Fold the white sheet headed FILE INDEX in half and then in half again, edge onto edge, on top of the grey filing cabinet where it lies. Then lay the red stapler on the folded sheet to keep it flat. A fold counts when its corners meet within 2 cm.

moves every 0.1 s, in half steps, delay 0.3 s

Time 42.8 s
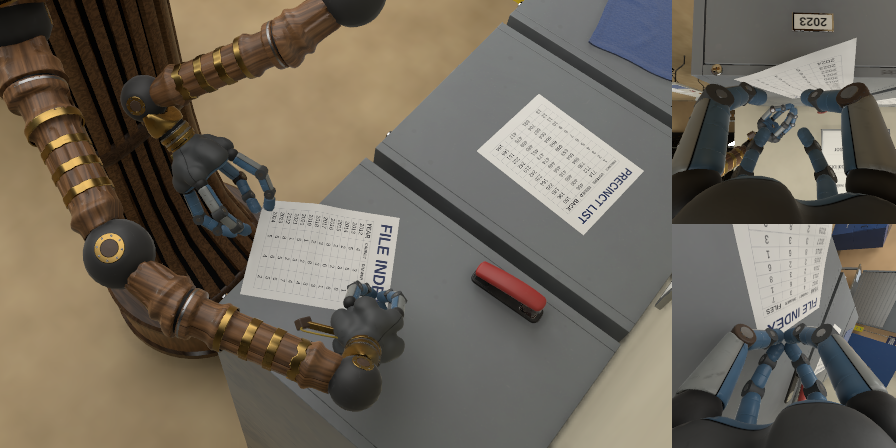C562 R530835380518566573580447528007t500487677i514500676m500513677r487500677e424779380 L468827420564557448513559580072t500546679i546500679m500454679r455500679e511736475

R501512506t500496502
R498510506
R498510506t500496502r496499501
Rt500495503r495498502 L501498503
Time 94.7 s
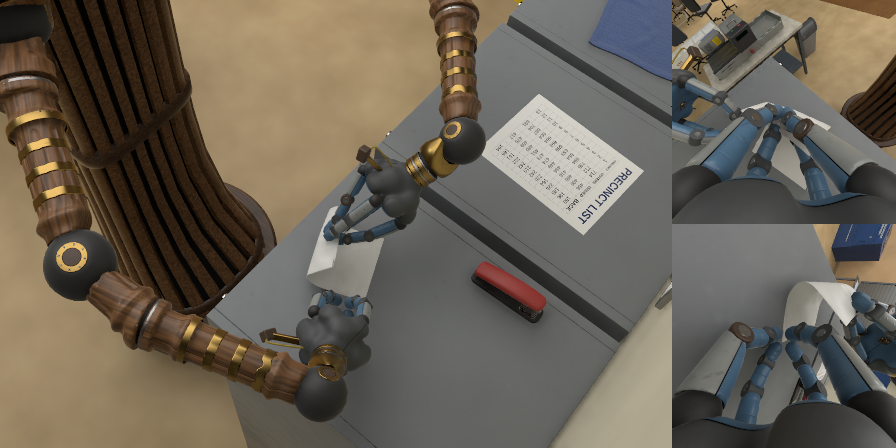C562 R514835377515566573579447532018t500481679i518500679m500518678r481500679e411776373 L512821410422552466443465574000t500505682i512498682m497489683r485497681e557781540

R492492497497510501500t500485500i516500500m500517500r483500500 L528512490510502531500
R492492497497510501500 L532526488514502522500
R495492497498508499500 L534538485518502509500
R496494499 L525540488516502491500
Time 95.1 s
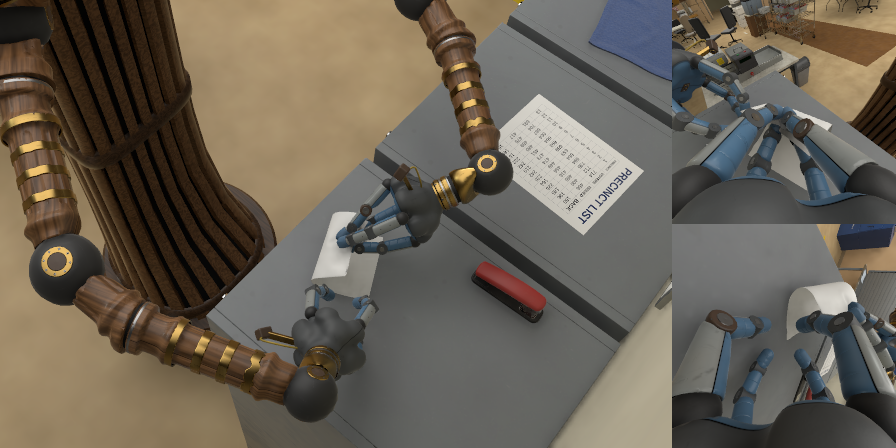C562 R513834374519568571581449528061t500459679i540500678m500540678r460500678e406776371 L518822407410533470457446572000t500505682i512498682m497489683r485497681e551790530

R497498501500502500500 L516540494510500475500
L509524501505500479500
L503506507501500491500
hold
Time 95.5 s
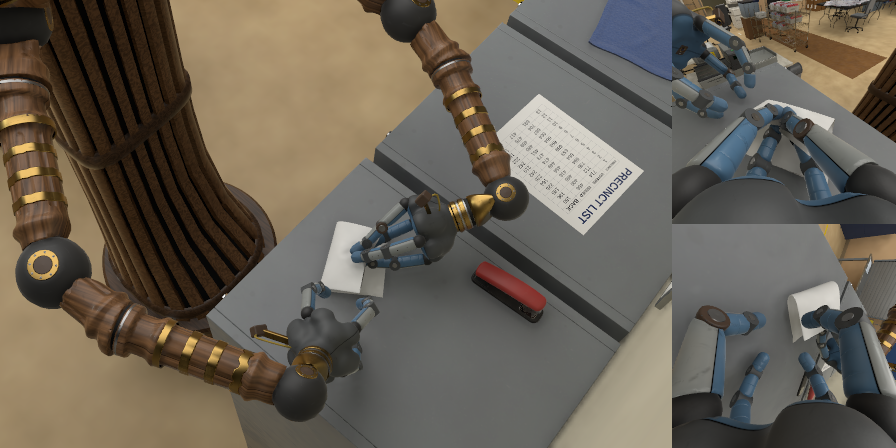C562 R513833373523569569582449524076t500452679i547500678m500548678r452500678e401776370 L524831403409534475459437566000t500505682i511498682m497489683r485497681e544790516

L498498506499500497500
hold
R499498504500498500500
R500494514497480498500
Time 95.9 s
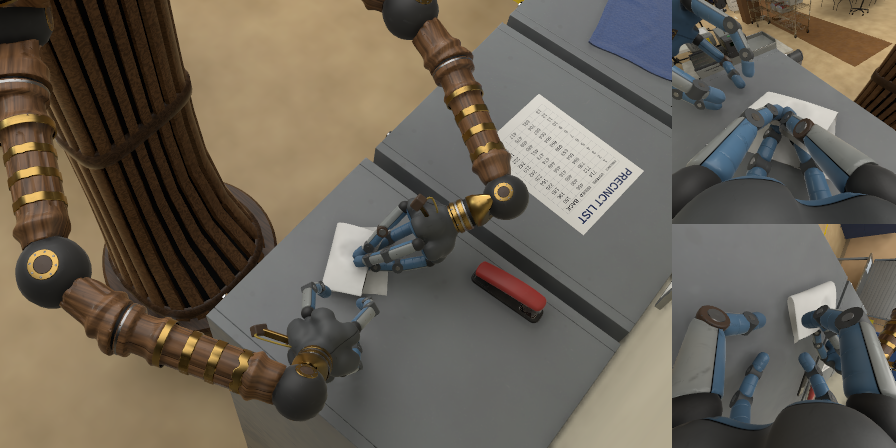C562 R513833373523569569583449524076t500452679i547500678m500548678r452500679e401776370 L525833403412540476455440566000t500505682i511498682m497489683r485497681e545788516

R500486529494456494500e584480525 L499498504
R503482538493442493500e604472536
R505482539493440493500e607470541
R504484541493440493500
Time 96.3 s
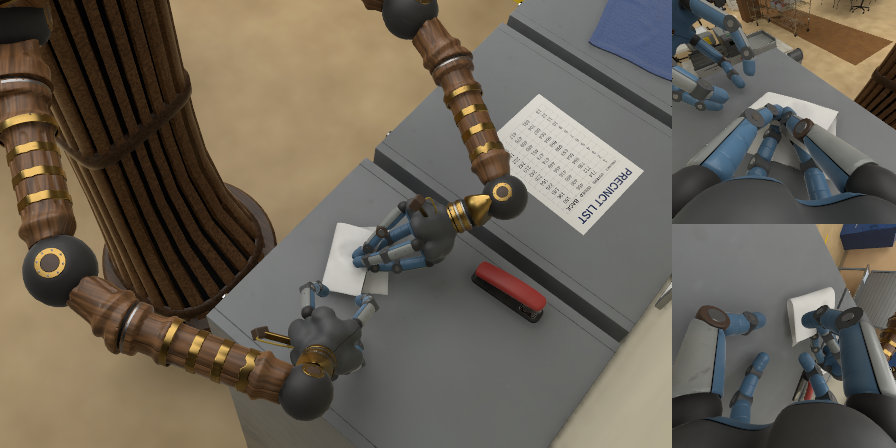C562 R512833374516569570579448533076t500452679i547500678m500548678r452500679e404775370 L525833403412540476454440566000t500505682i511498682m497489683r485497681e545788516

R500482539493440493500 Le492492480
R497486527493460496500
R494494513496484499500
hold
